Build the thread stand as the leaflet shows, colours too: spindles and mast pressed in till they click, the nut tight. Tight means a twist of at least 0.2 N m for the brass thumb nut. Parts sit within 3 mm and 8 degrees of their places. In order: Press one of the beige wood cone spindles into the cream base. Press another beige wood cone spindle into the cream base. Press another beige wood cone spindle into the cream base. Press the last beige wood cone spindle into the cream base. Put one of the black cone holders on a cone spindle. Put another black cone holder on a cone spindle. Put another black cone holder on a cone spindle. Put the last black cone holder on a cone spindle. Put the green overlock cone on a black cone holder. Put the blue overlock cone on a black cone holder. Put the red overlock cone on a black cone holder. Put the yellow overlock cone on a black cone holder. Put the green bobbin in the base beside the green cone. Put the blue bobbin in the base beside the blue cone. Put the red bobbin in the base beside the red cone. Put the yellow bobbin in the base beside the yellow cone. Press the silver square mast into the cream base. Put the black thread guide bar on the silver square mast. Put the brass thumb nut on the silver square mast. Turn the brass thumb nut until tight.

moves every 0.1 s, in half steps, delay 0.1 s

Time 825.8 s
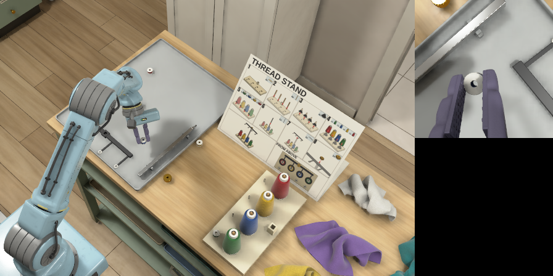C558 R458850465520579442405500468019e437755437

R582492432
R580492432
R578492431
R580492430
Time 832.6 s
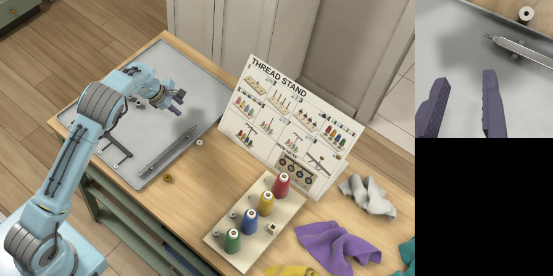C558 R486847498562578494491499400036e441758437

R454504601500464500500
R455508598500464500500
R455508598500464502500
R453506599500464502500
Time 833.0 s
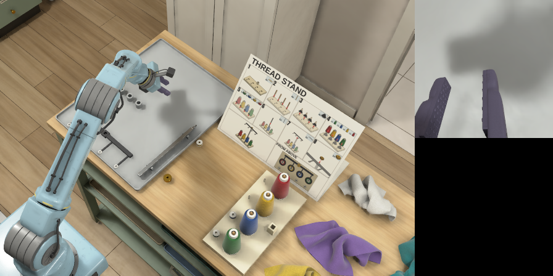C558 R476849520561579511518500402036e437765445

R455506596502464500500
R456506590502466500500e487548532
R460506579500472500500e491550530
R470506564500478500500
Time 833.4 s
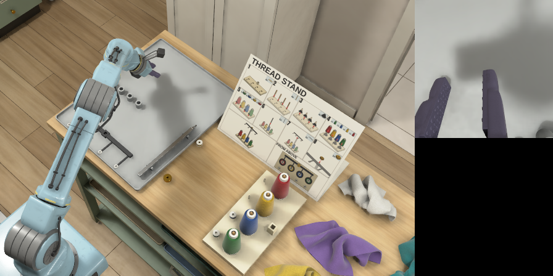C558 R465850541555579526543500410036e433775453

R481510544502484500500
R488516528502490500500
R494522515500494500500
R499524506
